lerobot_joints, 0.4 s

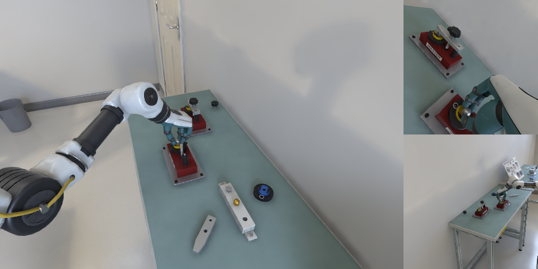R joints 35 2 66 -19 -70 37, 622 -302 78, 1 1 -100, 82 -58 0, 11, tips 15 30 124, 24 55 126, 6 55 125, -10 43 56, -22 42 51. Torso joints 444. Base. Camera 105 -562 548, 74 26 -62, 33 -95 0
{"j1.pos": 35.4, "j2.pos": 1.9, "j3.pos": 65.5, "j4.pos": -19.1, "j5.pos": -69.5, "j6.pos": 36.6, "grip.pos": 11, "thumb_x.pos": 15.0, "thumb_y.pos": 29.6, "thumb_z.pos": 124.3, "index_x.pos": 23.9, "index_y.pos": 55.1, "index_z.pos": 125.7, "middle_x.pos": 6.5, "middle_y.pos": 55.2, "middle_z.pos": 125.4, "ring_x.pos": -9.8, "ring_y.pos": 42.8, "ring_z.pos": 56.1, "little_x.pos": -22.1, "little_y.pos": 41.9, "little_z.pos": 51.3, "t1.pos": 444.3, "forward.pos": 0.0, "left.pos": 0.0, "turn_left.pos": 0.0}

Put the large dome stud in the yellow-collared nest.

{"j1.pos": 35.8, "j2.pos": 2.2, "j3.pos": 68.8, "j4.pos": -17.7, "j5.pos": -72.8, "j6.pos": 34.2, "grip.pos": 51, "thumb_x.pos": 14.9, "thumb_y.pos": 14.6, "thumb_z.pos": 124.2, "index_x.pos": 23.5, "index_y.pos": 80.7, "index_z.pos": 124.5, "middle_x.pos": 6.5, "middle_y.pos": 77.9, "middle_z.pos": 124.8, "ring_x.pos": -9.8, "ring_y.pos": 40.8, "ring_z.pos": 60.1, "little_x.pos": -21.6, "little_y.pos": 40.4, "little_z.pos": 55.4, "t1.pos": 444.3, "forward.pos": -0.2, "left.pos": 0.0, "turn_left.pos": 0.0}
